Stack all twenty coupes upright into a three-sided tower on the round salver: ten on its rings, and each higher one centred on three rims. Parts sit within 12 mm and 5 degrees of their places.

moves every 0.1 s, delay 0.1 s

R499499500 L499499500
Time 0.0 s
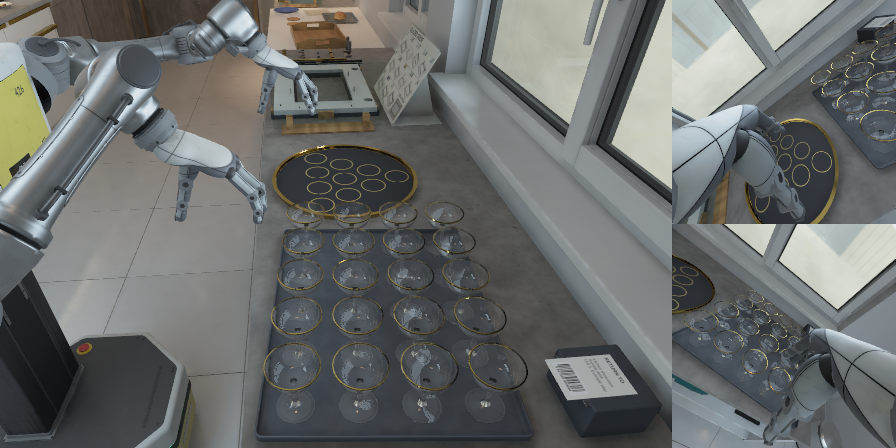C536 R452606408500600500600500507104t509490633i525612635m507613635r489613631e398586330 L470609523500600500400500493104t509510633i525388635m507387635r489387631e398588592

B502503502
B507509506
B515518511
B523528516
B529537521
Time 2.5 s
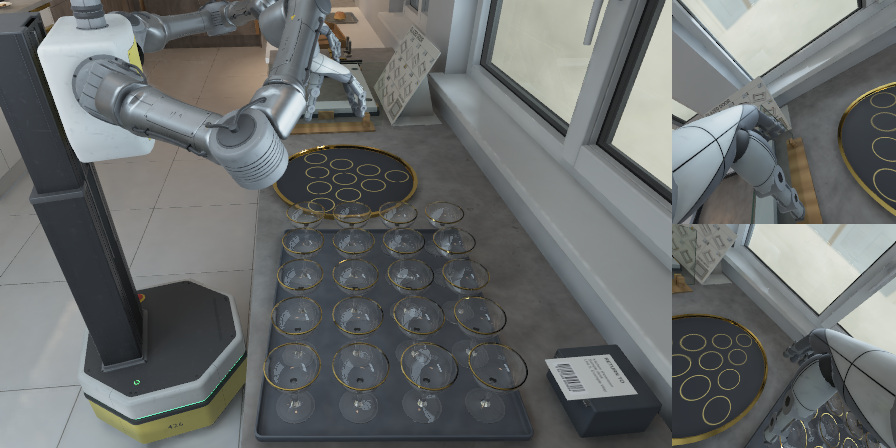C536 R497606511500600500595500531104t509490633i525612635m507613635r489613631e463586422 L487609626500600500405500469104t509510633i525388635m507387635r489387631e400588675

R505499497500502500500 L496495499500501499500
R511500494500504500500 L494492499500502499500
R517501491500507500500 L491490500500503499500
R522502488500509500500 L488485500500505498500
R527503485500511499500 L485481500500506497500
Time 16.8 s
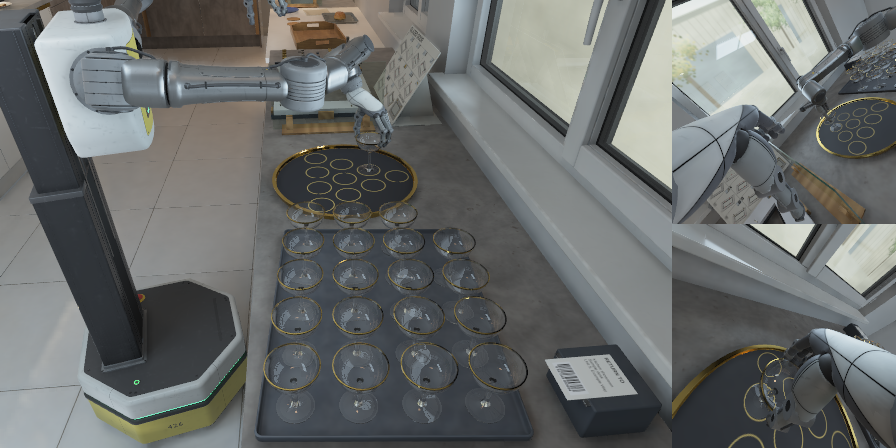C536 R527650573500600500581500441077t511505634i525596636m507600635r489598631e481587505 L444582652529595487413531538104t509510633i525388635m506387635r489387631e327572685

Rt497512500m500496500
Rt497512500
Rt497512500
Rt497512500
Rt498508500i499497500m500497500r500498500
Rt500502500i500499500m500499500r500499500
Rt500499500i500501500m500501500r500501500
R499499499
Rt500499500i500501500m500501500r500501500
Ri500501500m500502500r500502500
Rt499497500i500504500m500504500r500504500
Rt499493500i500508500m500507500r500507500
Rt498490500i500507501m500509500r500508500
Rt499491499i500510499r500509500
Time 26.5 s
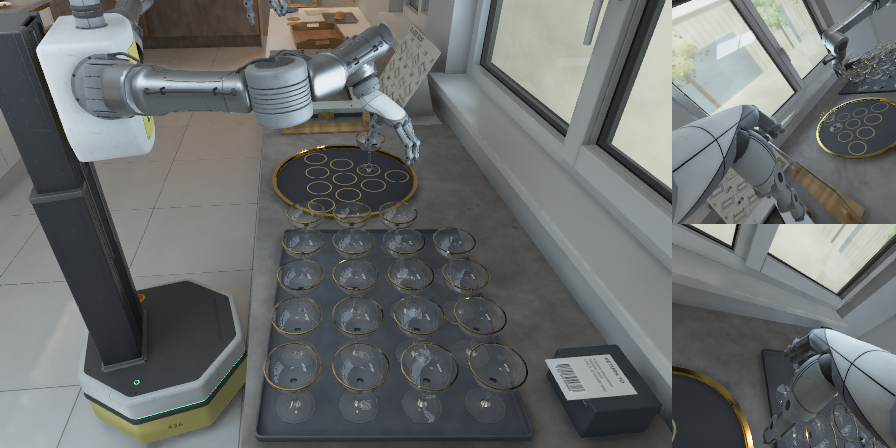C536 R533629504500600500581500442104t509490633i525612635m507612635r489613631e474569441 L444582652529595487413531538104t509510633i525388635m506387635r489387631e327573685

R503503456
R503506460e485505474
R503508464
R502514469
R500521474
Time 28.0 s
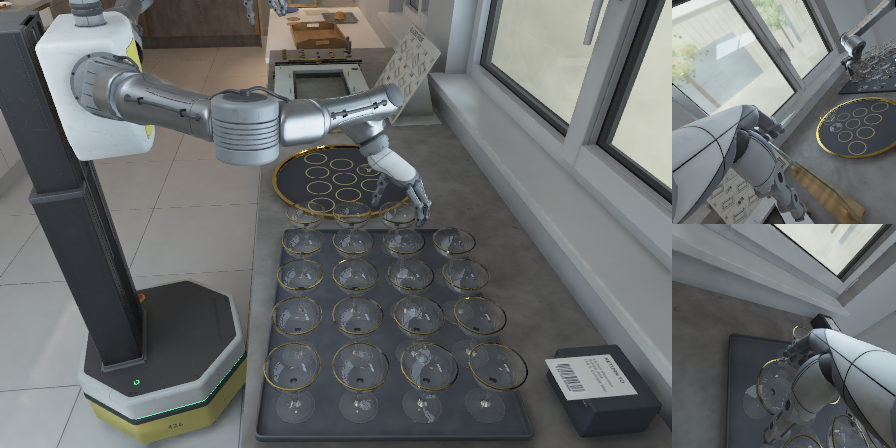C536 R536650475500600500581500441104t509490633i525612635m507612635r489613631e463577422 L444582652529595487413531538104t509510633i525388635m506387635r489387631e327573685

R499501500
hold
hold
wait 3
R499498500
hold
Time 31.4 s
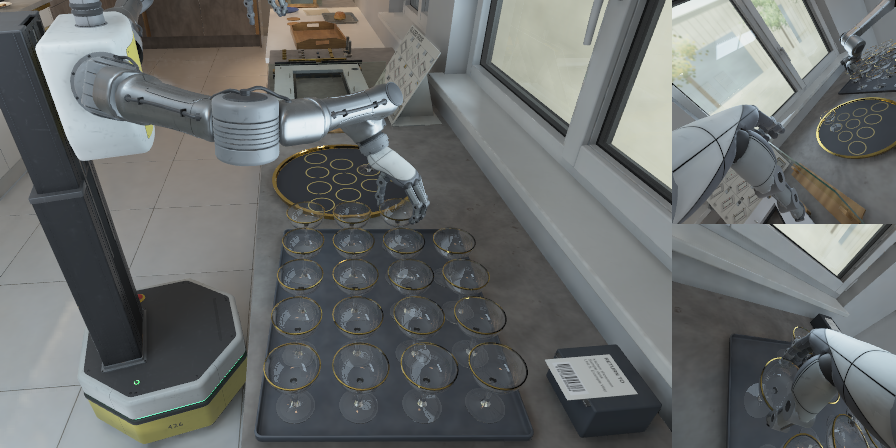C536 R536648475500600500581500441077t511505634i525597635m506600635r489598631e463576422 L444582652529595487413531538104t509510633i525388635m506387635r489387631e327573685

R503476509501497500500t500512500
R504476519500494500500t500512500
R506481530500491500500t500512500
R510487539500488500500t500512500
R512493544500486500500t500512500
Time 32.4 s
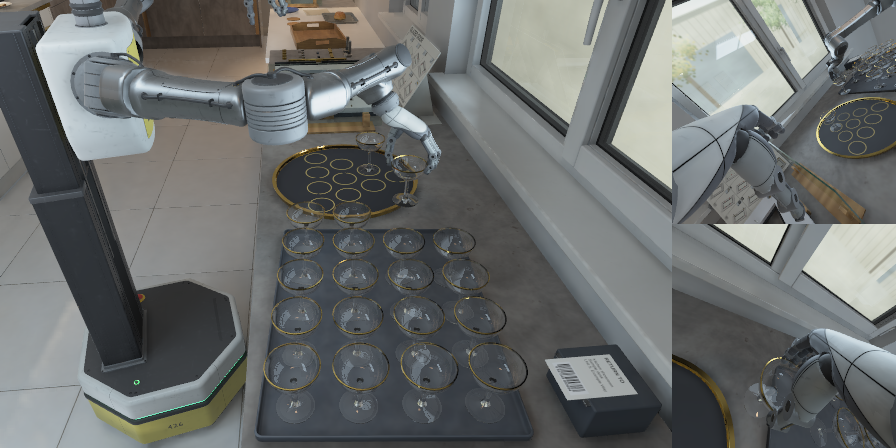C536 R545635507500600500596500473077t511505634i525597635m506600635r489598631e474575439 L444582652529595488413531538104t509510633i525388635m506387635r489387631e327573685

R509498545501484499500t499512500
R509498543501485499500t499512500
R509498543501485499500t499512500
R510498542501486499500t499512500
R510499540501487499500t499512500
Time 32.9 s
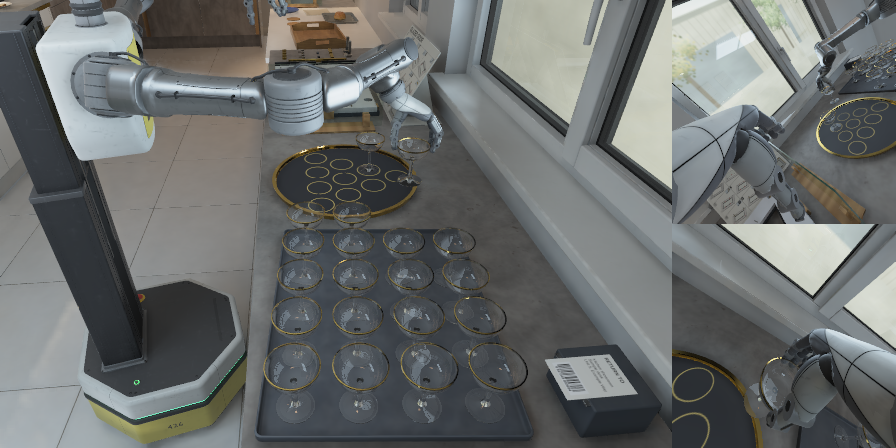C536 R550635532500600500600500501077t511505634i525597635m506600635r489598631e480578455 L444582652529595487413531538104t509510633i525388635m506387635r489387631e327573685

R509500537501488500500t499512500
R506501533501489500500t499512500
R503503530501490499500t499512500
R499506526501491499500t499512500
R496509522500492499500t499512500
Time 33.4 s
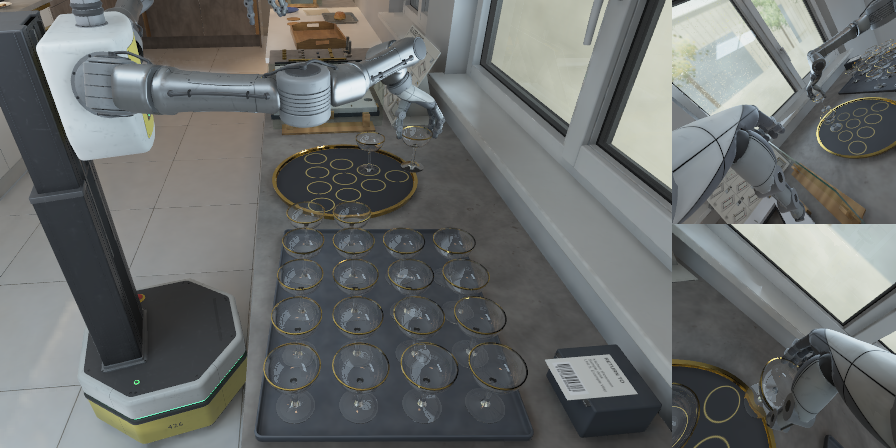C536 R555636551499600500598501522077t511505634i525597635m506600635r489598631e483581471 L444582652529595487413531538104t509510633i525388635m506387635r489387631e327573685

R493509517500494499500t499512500
R489509513501495499500t499512500
R488508509501495499500t499512500
R488508506501496500500t499512500
R490507504500497500500t499512500
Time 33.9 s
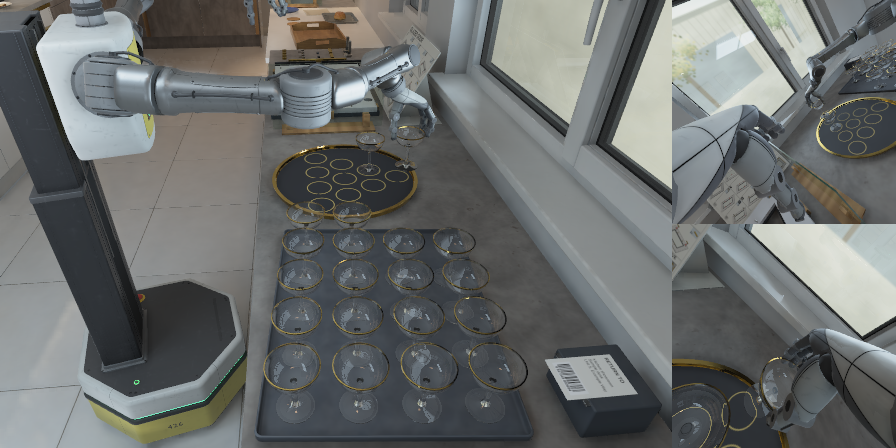C536 R551641560500600500594500533077t511505634i525597635m506600635r489598631e484584475 L444582652529595487413531538104t509510633i525388635m506387635r489387631e327573685

R492506502500498500500t499512500
R494504501500498500500t498512500
R495503500t498512500
Rt498512500
Rt498512500
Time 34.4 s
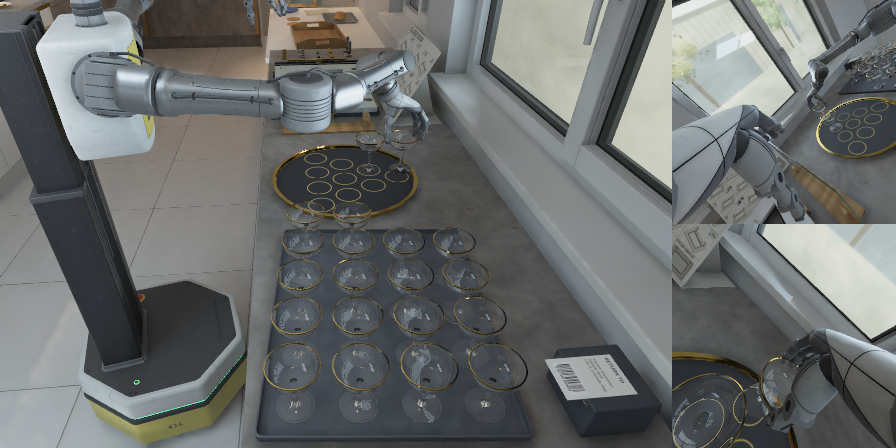C536 R548645562500600500593500537077t511505634i525597635m506600635r489598631e484586475 L444582652529595487413531538104t509510633i525388635m506387635r489387631e327573685

Rt498512500
Rt498512500
Rt498512500
Rt498512500
Rt498512500
R499499498t498512500
Rt498512500
Rt498512500
Rt498512500
Rt498512500
Rt498512500r501497501
R498500499500499500500t498512500i500494501
R498501499t498512500
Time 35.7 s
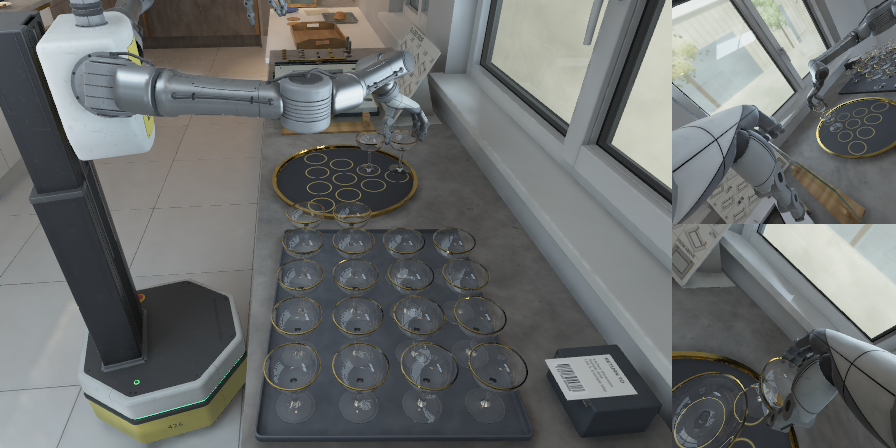C536 R547645562500600500593500537077t511505634i525597635m506600635r489598631e484586474 L444582652529595487413531538104t509510633i525388635m506387635r489387631e327573685

R497503499t498512500r500499500
R497504499t498512500
R496505499t498512500
R497505498t498512500
R497505498t497512500
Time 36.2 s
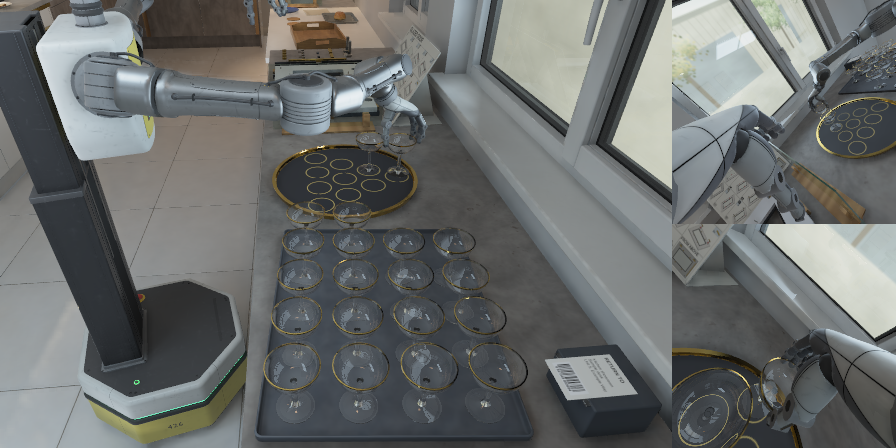C536 R546647562500600500593500538077t511505634i525597636m506600635r489598632e483587474 L444582652529595487413531538104t509510633i525388635m506387635r489387631e327573685

R498504498t497512500
R498502499t497512500i499494500r501498500
R499501499t497512500
R500501499t497512500
R500501499t498512500
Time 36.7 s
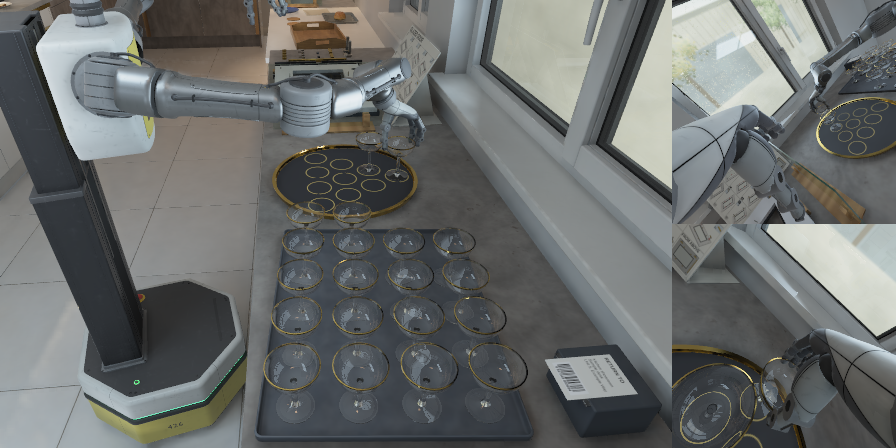C536 R546650562500600500593500538077t511505634i525597636m506600635r490598631e483588474 L444582652529595487413531538104t509510633i525388635m506387635r489387631e327573685

R500500500t498512500
R499500500t498512500
R499500499t498512500
R499500499t498512500
R499500499t498512500
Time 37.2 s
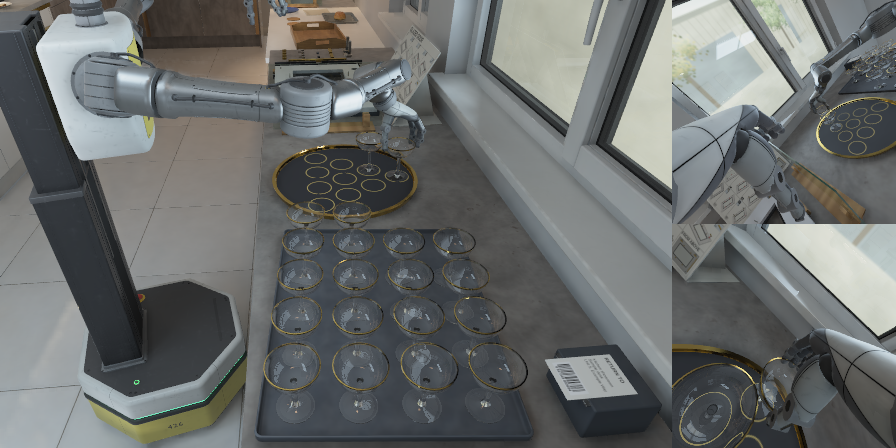C536 R546650562500600500593500538077t511505634i525597636m506600635r490598631e483588474 L444582652529595487413531538104t509510633i525388635m506387635r489387631e327573685

R498500499t498512500
R499499499t498512500
Rt498512500
Rt498512500
Rt498512500
Rt498512500
Rt498512500
R499499498t498511500r500499500
Rt499505500i500498500m500499500
Rt500499500i500501500m500501500r500501500
hold
Ri500501500m500501500r500501500
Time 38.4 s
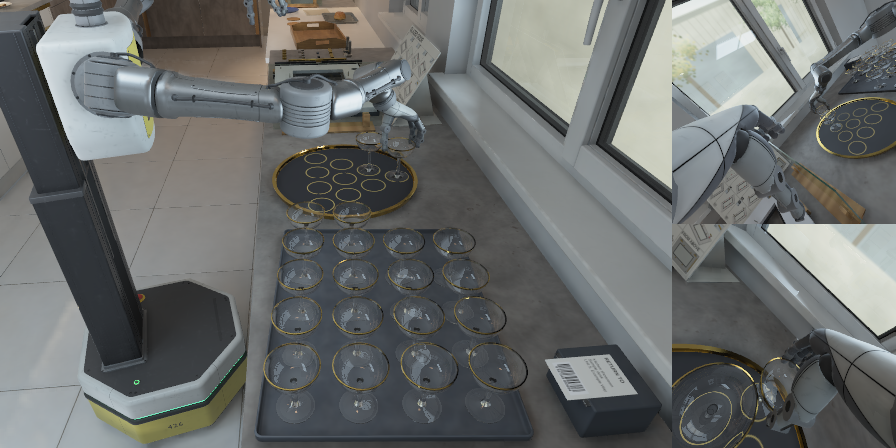C536 R546650562500600500593500538080t511503634i525599635m506601635r490600631e483588474 L444582652529595487413531538104t509510633i525388635m506387635r489387631e327573685

Rt500499500m500501500r500501500
Rt500498500i500502500m500502500r500502500
Rt499493500i500506500m500505500r500506500
Rt499491500i500509500m500508500r500509500
Rt498490500m500509500r499509500
Ri500507500r499507500
hold
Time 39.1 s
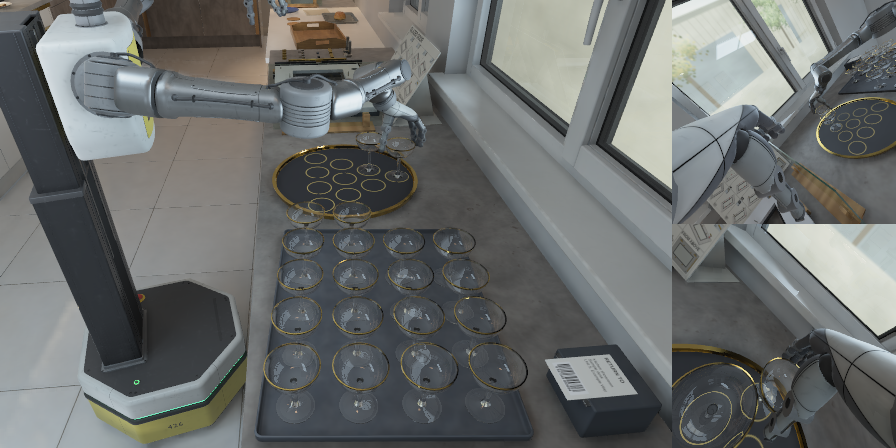C536 R546650562500600500593500538103t509491633i525608635m506611636r489610632e483588474 L444582652529595487413531538104t509510633i525388635m506387635r489387631e327573685

hold
R499498499
R499497499
R499495499
R500493499
R500491498
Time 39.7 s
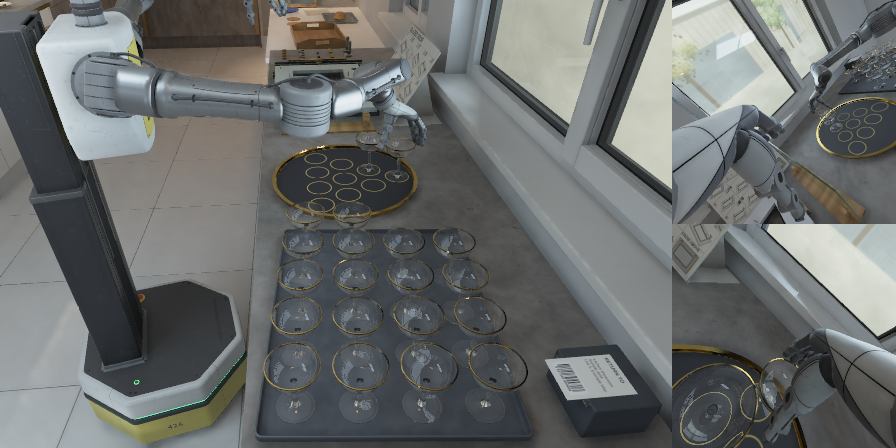C536 R546650562500600500593500538104t509490633i525612635m506613636r489613632e483588474 L444582652529595487413531538104t509510633i525388635m506387635r489387631e327573685

R499489498
R499486499
R499484499
R499484499
R499486499499500500500
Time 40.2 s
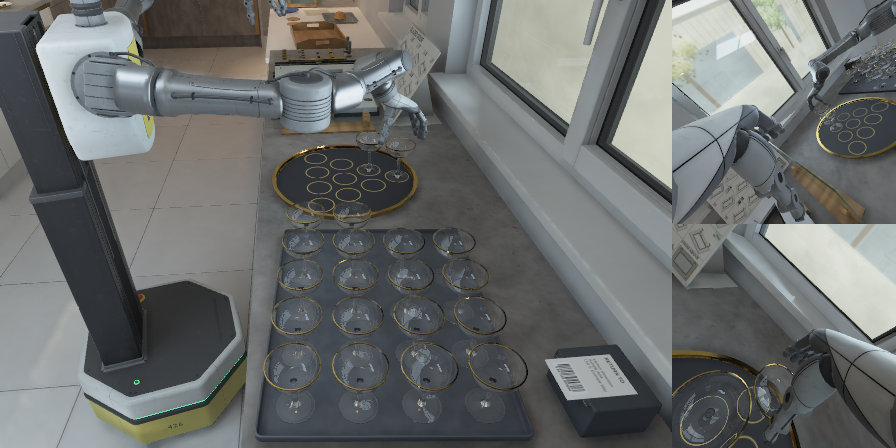C536 R546644562500600500593500538104t509490633i525612635m506613636r489613632e484585474 L444582652529595487413531538104t509510633i525388635m506387635r489387631e327573685

R499490498
R499494498
R500496498
hold
hold
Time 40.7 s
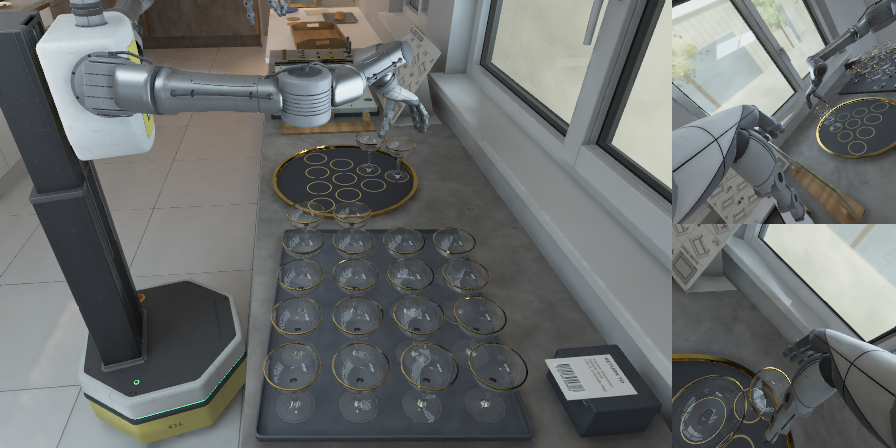C536 R546639562500600499593500538104t509490633i525612635m506613636r489613632e484582474 L444582652529595487413531538104t509510633i525388635m506387635r489387631e327573685

R498498496
R496496493500502500500
R493494487500504500500
R491491482501506500500
R490489476500508500500
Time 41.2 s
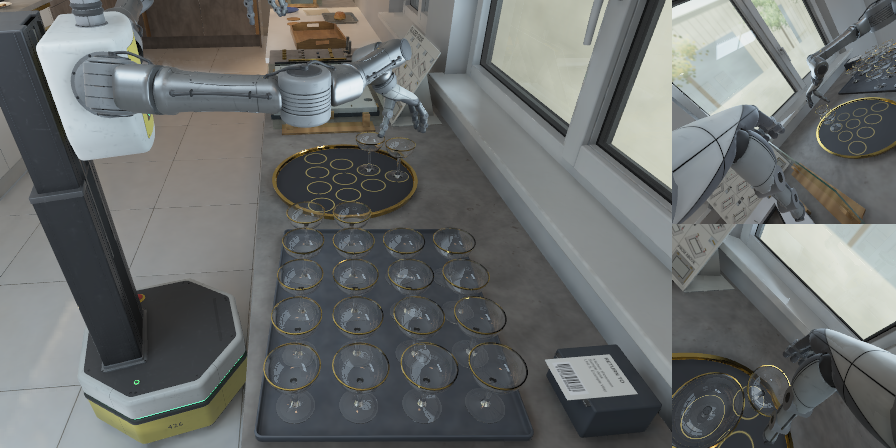C536 R545638560500600499594500535104t509490633i525612635m506613636r489613632e483581471 L444582652529595487413531538104t509510633i525388635m506387635r489387631e327573685

R489489472500509501500
R486490465500511501500
R483491459500514501500
R480490454500515501500
R479489451499515501500
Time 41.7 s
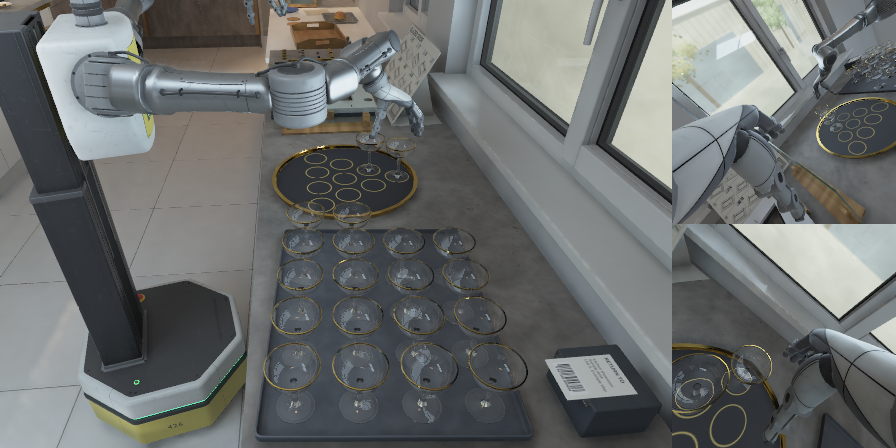C536 R538633544500600500598500517104t509490633i525612635m506613636r489613632e481576457 L444582652529595487413531538104t509510633i525388635m506387635r489387631e327573685

R479490450499515501500
R480493450499516501500
R480496451500516501500
R480497452500516501500
R480498452499516501500
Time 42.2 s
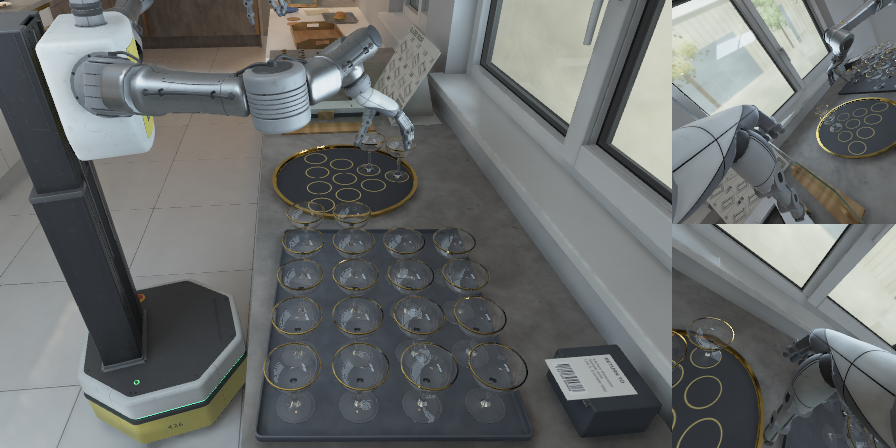C536 R528629519500600501599500490104t509490633i525612635m506613636r489613632e473570439 L444582652529595487413531538104t509510633i525388635m506387635r489387631e327573685

R480498452499516501500
R480497454499515501500
R480497457499514501500
R483501460499514501500
R485505462500513501500
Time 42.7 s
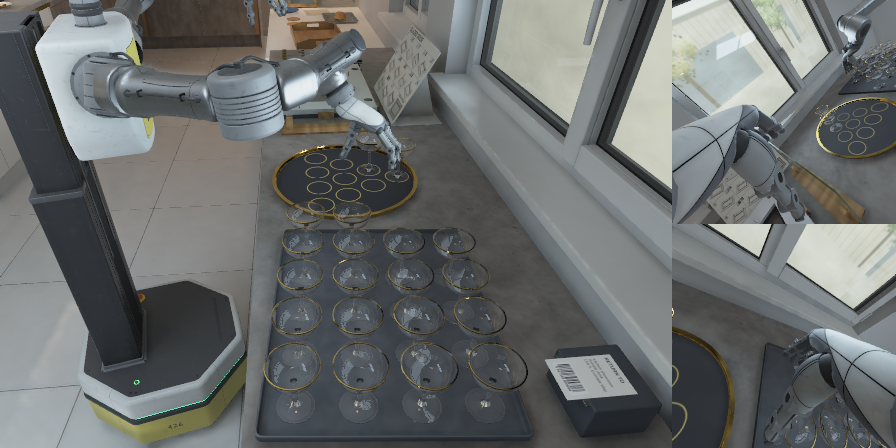C536 R518628496501600501593500463104t509490633i525612635m506613636r489613632e463566423 L444582652529595487413531538104t509510633i525388635m506387635r489387631e327573685

R487509465500512501500
R488511468499511501500
R489514474499509501500
R491517480500506501500
R494520487500504500500
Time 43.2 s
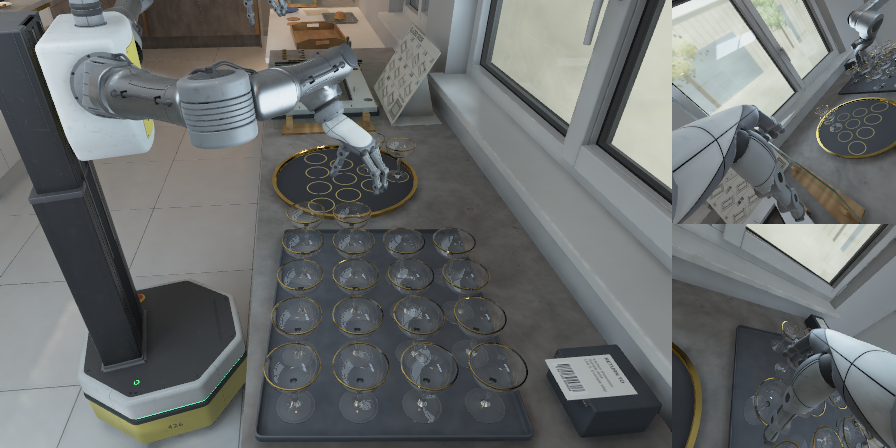C536 R511633479500600500583500445104t509490633i525612635m506613636r489613632e455566414 L444582652529595487413531538104t509510633i525388635m506387635r489387631e327573685

R496522492
R498522497
R498521500
R499517501
R498514500500501500500
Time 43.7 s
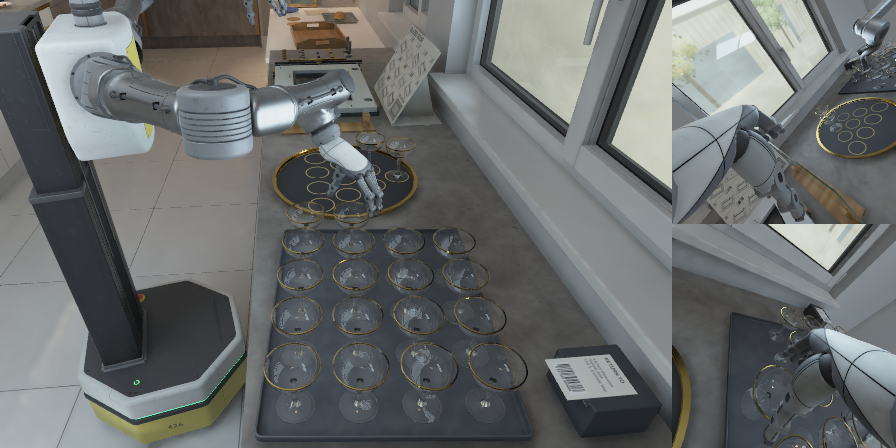C536 R510645476500600500581501442104t509490633i525612635m506613636r489613632e455570413 L444582652529595487413531538104t509510633i525388635m506387635r489387631e327573685

R498510499
R499508499
R499505499
R499503499
hold
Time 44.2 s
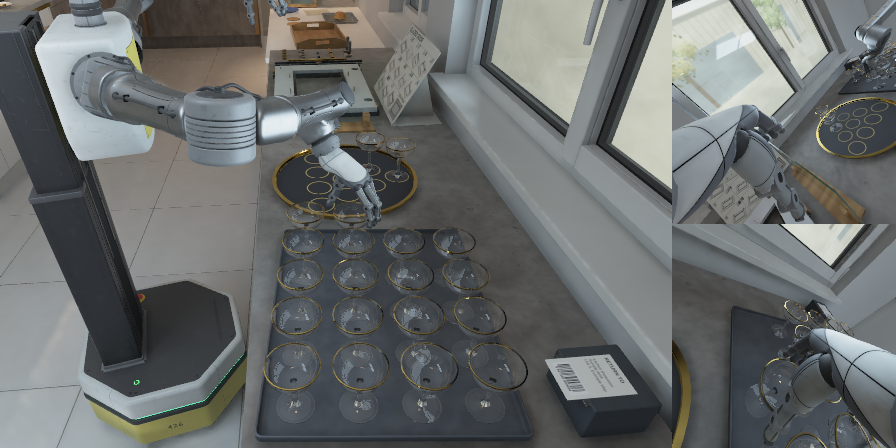C536 R509650475499600500581501441104t509490633i525612635m506613636r489613632e456573414 L444582652529595487413531538104t509510633i525388635m506387635r489387631e327573685

hold
R500499499
hold
Rt500501501i500496501m500498500r500499500
Rt501504501i500493501m500495500r500495500
hold
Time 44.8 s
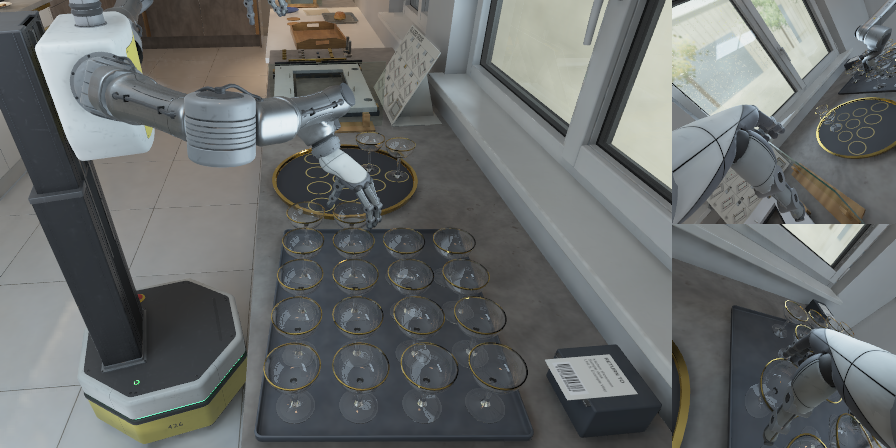C536 R510651475499600500581501441104t509491633i525611635m506612635r489613632e456573414 L444582652529595487413531538104t509510633i525388635m506387635r489387631e327573685

Rt501504500i500496500m500495500r500496500
Rt501504500i500497500m500495500r500496500
Rt501504500i500497500m500495500r500496500
Rt501504500i500497500m500495500r500496500
Rt501504500i500497500m500495500r500496500
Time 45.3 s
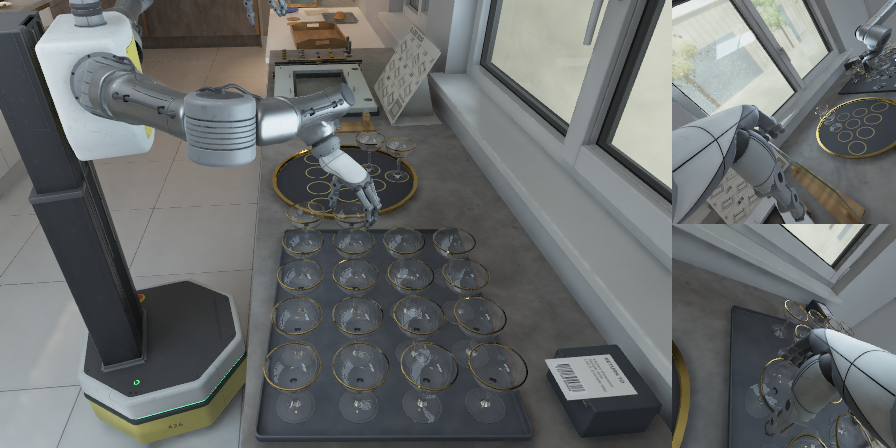C536 R510651475499600500581501441089t510498634i525602636m506604635r489605632e456573414 L444582652529595487413531538104t509510633i525388635m506387635r489387631e327573685

Rt501504500i500497500m500495500r500496500
Rt501504500i500497500m500495500r500496500
Rt500499500i500497500m500501500r500496500
Ri500497500r500496500
Ri500497500r500495500
Ri500497500r499500500
Ri500497500r500501500
Ri500501500r500501500
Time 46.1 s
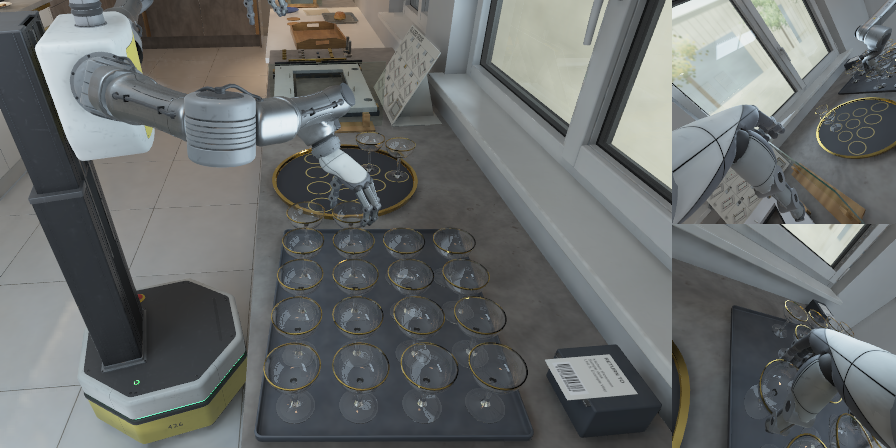C536 R510651475499600500581501441082t510500634i525595636m506601635r489596631e456573414 L444582652529595487413531538104t509510633i525388635m506387635r489387631e327573685

Rt500505501i500499500m500499500
R499499500t500510501i499496500m500497500r500499500
Rt500512501i499494500m500496500
R499499500t500511500i499493500r500498500
Rt500510500
Rt500510500
Rt500510500
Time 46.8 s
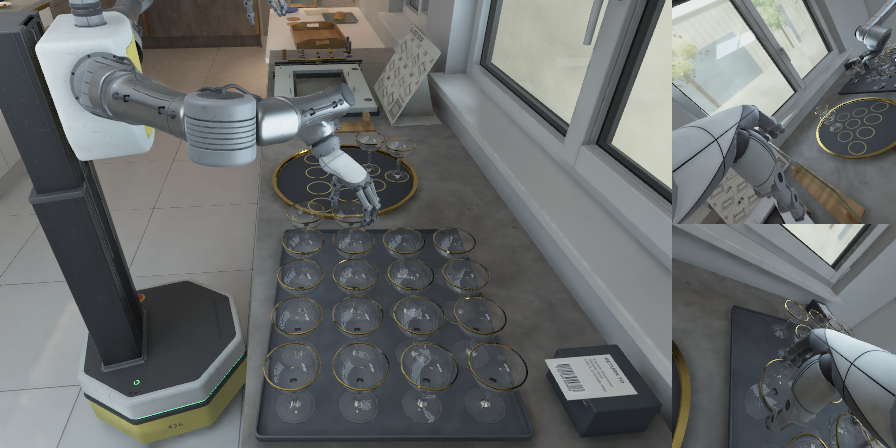C536 R510651475499600500581501441078t511503634i525595636m506599636r489597631e456573414 L444582652529595487413531538104t509510633i525388635m506387635r489387631e327573685

R499498500t499510501r500498500
R499496499t499510501
R499491499t499510501
R499486498t499510500
R499482500t499510500
R499478503t499510500
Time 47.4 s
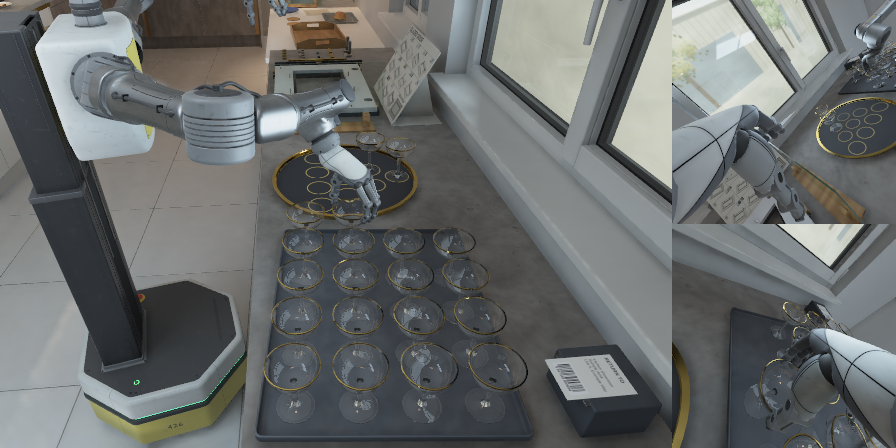C536 R510648475500600500581501441078t511503634i525595636m506599636r488597631e455571413 L444582652529595487413531538104t509510633i525388635m506387635r489387631e327573685

R501476511t499510500
R505477521500499500500t499510500
R509481532t499510500i500493500
R510487541500499500500t498510501
R510492547500498500500t498510501
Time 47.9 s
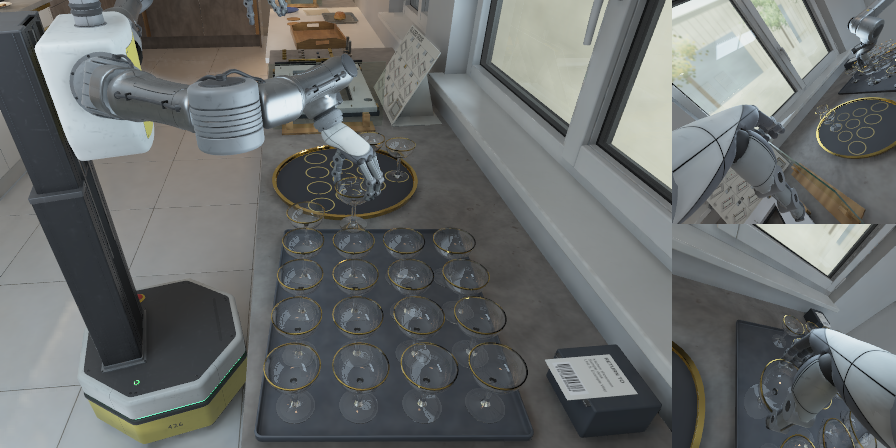C536 R512637483500600501581501442078t511503634i525595636m506599636r488597631e460569418 L444582652529595488413531538104t509510633i525388635m506387635r489387631e327573685

R509495550t498510500
R508498551t498510500i499494500
R508499551500499499500t498510500
R508500548500498500500t498510500
R508499543500498500500t498510500
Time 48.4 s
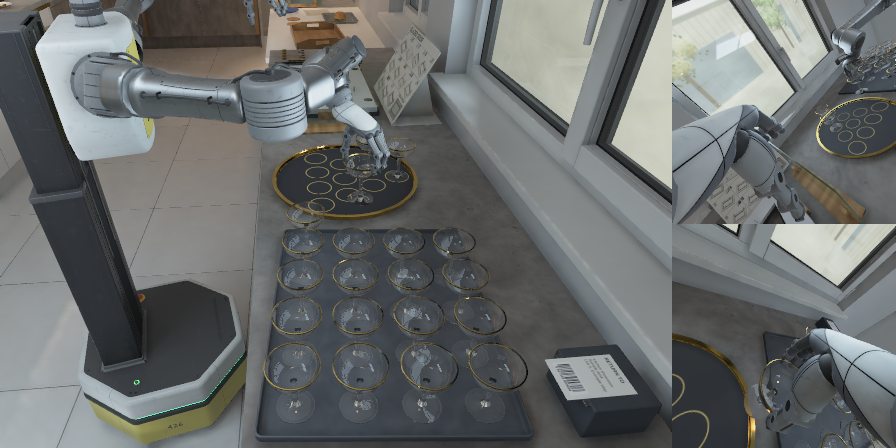C536 R517635509499600500582501443078t511503634i525594635m506599636r488597631e474573440 L444582652529595488413531538104t509510633i525388635m506387635r489387631e327573685

R509499539t498510500
R508499536500499499500t498510500r501498500
R507501533t498510500
R506504530501499499500t498510500
R505507527501499499500t498510500
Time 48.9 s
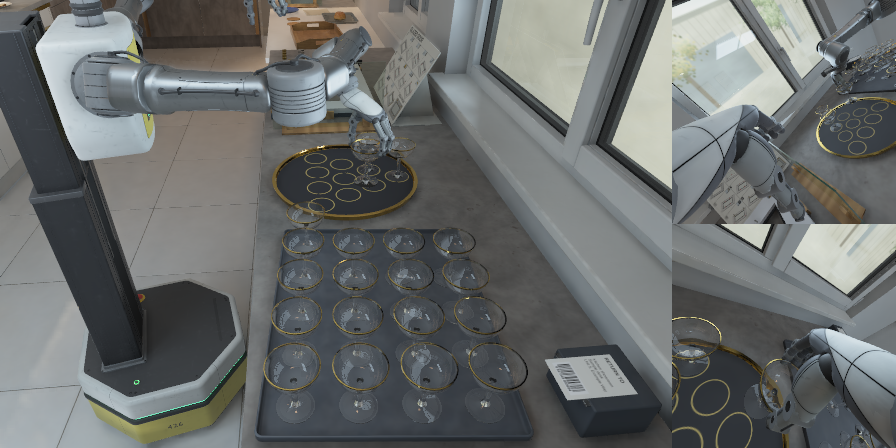C536 R522635530499600499584500445077t511503634i525594635m506599636r489597631e481576460 L444582652529595487413531538104t509510633i525388635m506387635r489387631e327573685

R505508523t498510500
R506508520500499499500t497510500
R506508517t497510500
R505508514t497510500
R504508511501499500500t497510500
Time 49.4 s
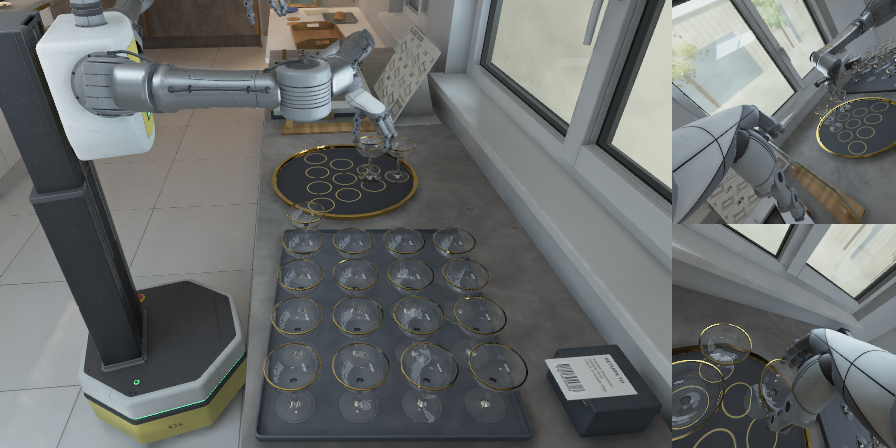C536 R525640543500600499584500446077t511503634i525594635m506599636r489597631e484579472 L444582652529595487413531538104t509510633i525388635m506387635r489387631e327573685

R503508508t497510500
R502507506t497510500r500498500
R502505504t497510500
R501503503t497510500
R500501501t497510500
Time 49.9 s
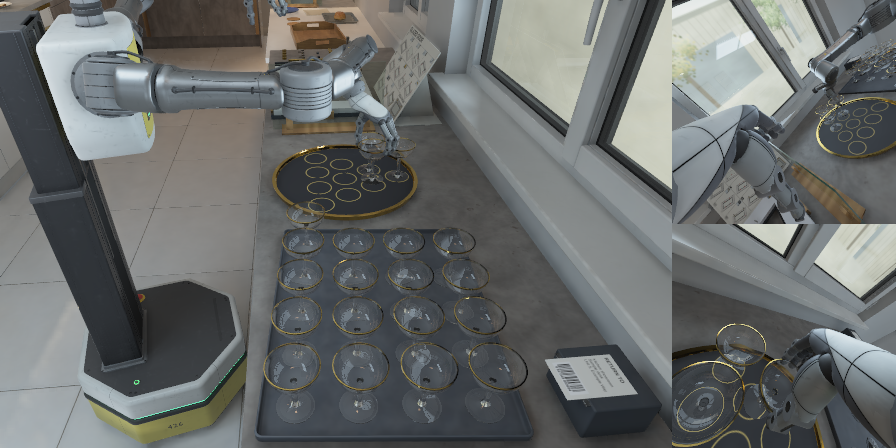C536 R527644548499600500585501447077t511503634i525594635m506599636r489597631e484581477 L444582652529595487413531538104t509510633i525388635m506387635r489387631e327573685

Rt497510500
Rt497510500
Rt497510500i500494500
Rt497510500
Rt497510500
Rt497510500
Rt497510500
R500499498t497510500
Rt497510500
Rt497510500
Rt497510500
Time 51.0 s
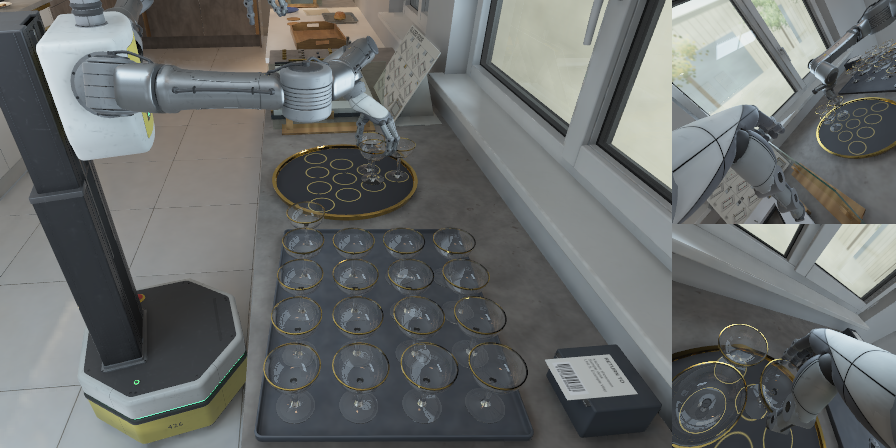C536 R528645548499600500585500447077t511503634i526594635m506599636r489597631e484582478 L444582652529595487413531538104t509510633i525388635m506387635r489387631e327573685

Rt496510500
R499500499500500499500t496510500
R500502500t496510500
R501504501t496510500
R501504501t496510500
R501504500t496510500
R500504499t496510500i499494500
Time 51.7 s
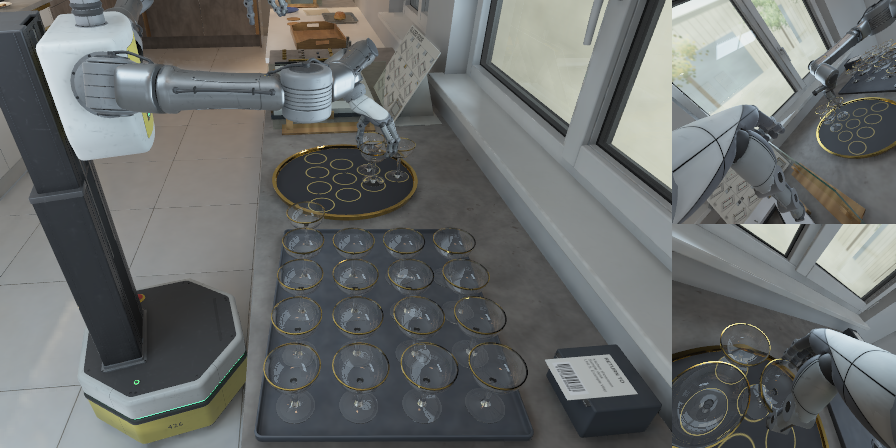C536 R528647549500600500585500447077t511503634i526594635m506599636r489597631e484583479 L444582652529595487413531538104t509510633i525388635m506387635r489387631e327573685

R500504499t496510500
R500503499t496510500
R499502498t496510500
R499501499t496510500m501498499
R499501499t496510500
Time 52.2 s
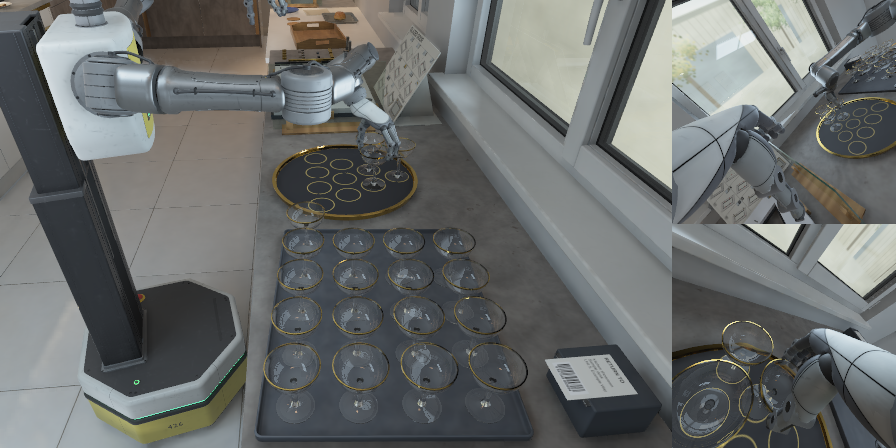C536 R529649549500600500585500447077t511503634i525594635m506599636r489597631e484584479 L444582652529595487413531538104t509510633i525388635m506387635r489387631e327573685

R500501499t496510500
R500502499t496510500m500498500
R499501499t496510500
Rt496510500
Rt496510500
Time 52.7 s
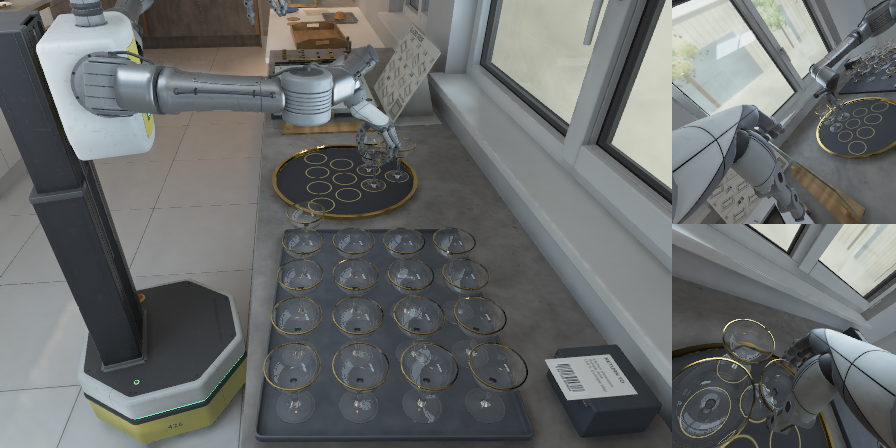C536 R529650549500600500585500447077t511503634i525594635m507599635r489597631e484584479 L444582652529595487413531538104t509510633i525388635m506387635r489387631e327573685

Rt496510500
Rt496510500
Rt496510500
Rt496510500
Rt496510500
Rt497506500i500496500
Rt499501500i500499500m500499500r500499500
Rt500499500i500501500m500501500r500501500
hold
Ri500501500m500502500r500502500
Rt500499500i500501500
Rt499496500i500504500m500504500r500504500
Rt499494500i499510500m500507500r500508500
Rt499492500i499512500m500509500r500510500
Rt499493499i499511499m500508500r500509500
Rr500507500
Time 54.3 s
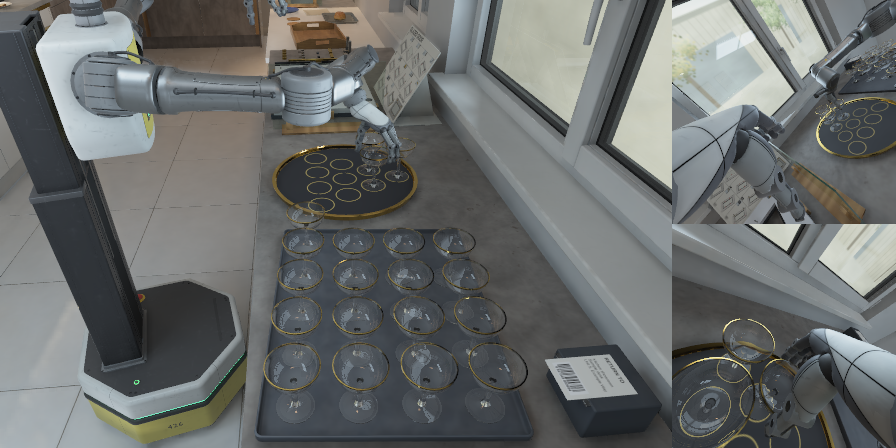C536 R529650549500600500585500447097t509494633i525606636m507608635r489607631e484584479 L444582652529595487413531538104t509510633i525388635m506387635r489387631e327573685

Rt500498500
hold
hold
hold
hold
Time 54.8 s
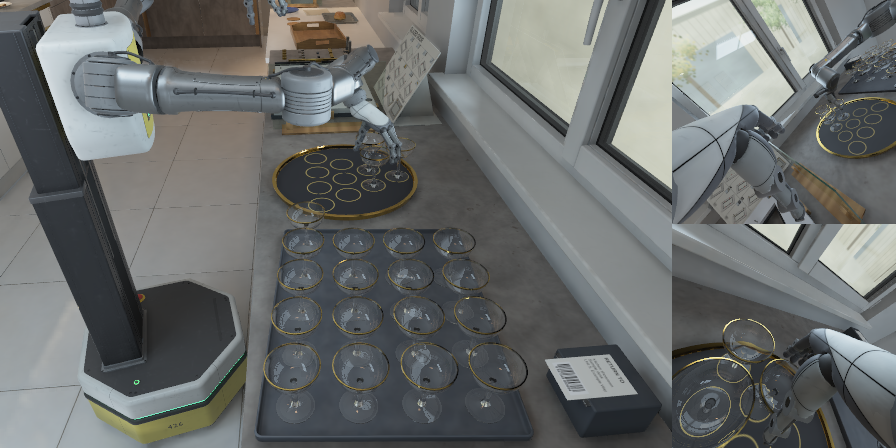C536 R529650549500600500585500447104t509490633i525612635m507612635r489613632e484584479 L444582652529595487413531538104t509510633i525388635m506387635r489387631e327573685

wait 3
R499498499
R499496499
R499494499
R500491498
R500489498
R500488498
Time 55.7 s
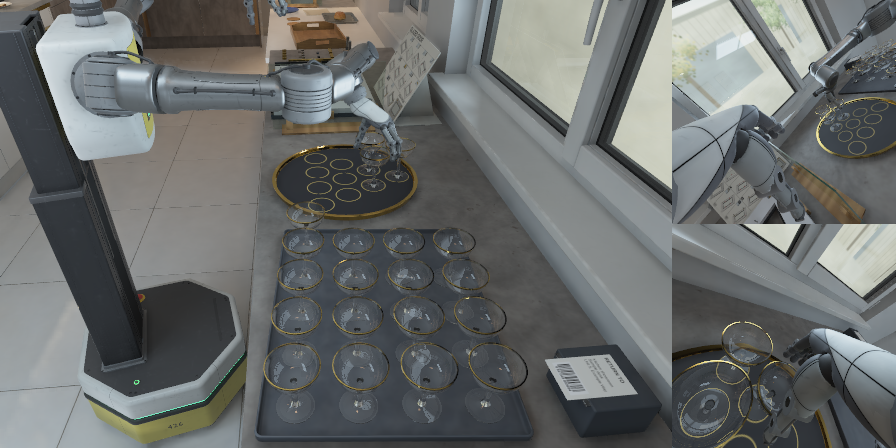C536 R529648549500600500585500447104t509490633i525612635m507612635r489613632e484583479 L444582652529595487413531538104t509510633i525388635m506387635r489387631e327573685

R499486498
R499485498
R499485499
R500487499
R500491498
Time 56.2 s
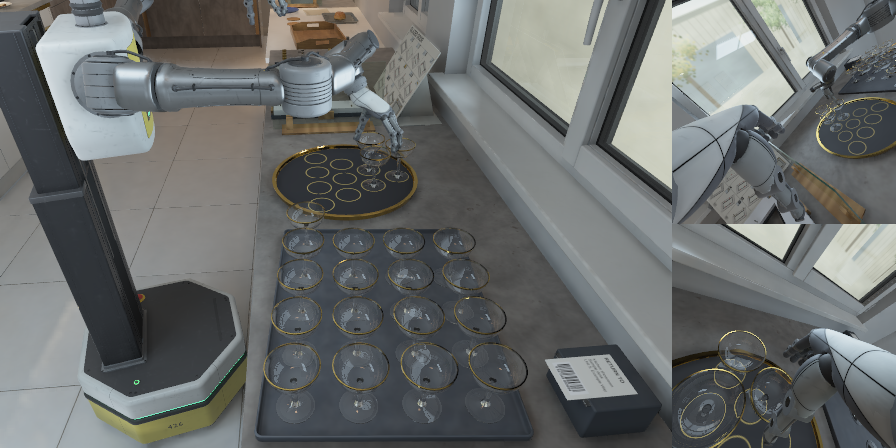C536 R529641549500600500585500447104t509490633i525612635m507612635r489613632e484579478 L444582652529595487413531538104t509510633i525388635m506387635r489387631e327573685

R500495498
hold
R499498499
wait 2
R498498497
R496497494
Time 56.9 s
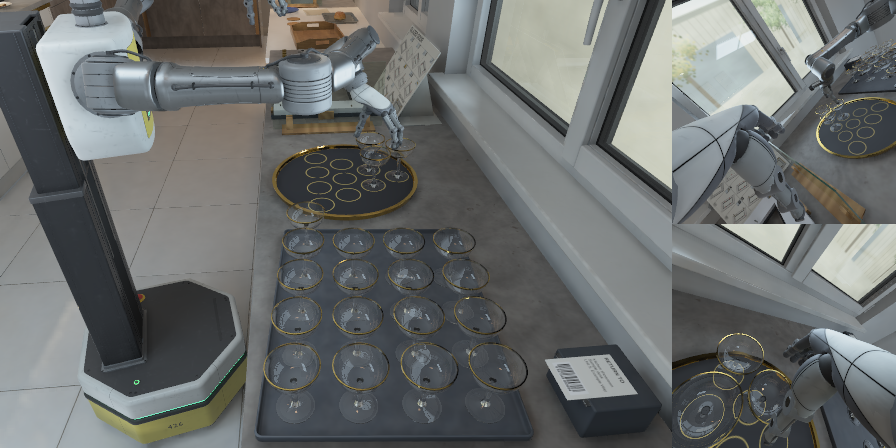C536 R529639549500600500585500447104t509490633i525612635m507612635r489613632e484578478 L444582652529595487413531538104t509510633i525388635m506387635r489387631e327573685

R492495488
R489493482
R486490476
R483489472
R478488466500501501500
